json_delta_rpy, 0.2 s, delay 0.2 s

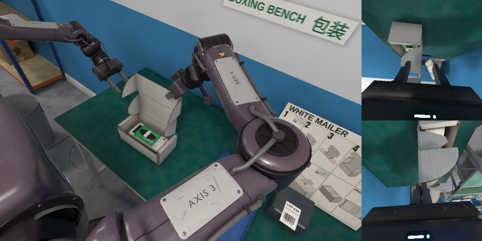R 546 60 267, -9 56 -82, -99 -12 2, 2. L 514 301 178, 10 -81 -57, 99 12 0, 52. Base. Camera 137 -300 732, 55 40 -74, 66 -74 9

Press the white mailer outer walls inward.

{"right": {"position": {"x": -0.3, "y": 0.0, "z": 0.1}, "rotation": {"roll": 0.3, "pitch": 0.3, "yaw": 0.0}, "grip": 0.38}, "left": {"position": {"x": -0.3, "y": 0.1, "z": 0.1}, "grip": 0.73}}
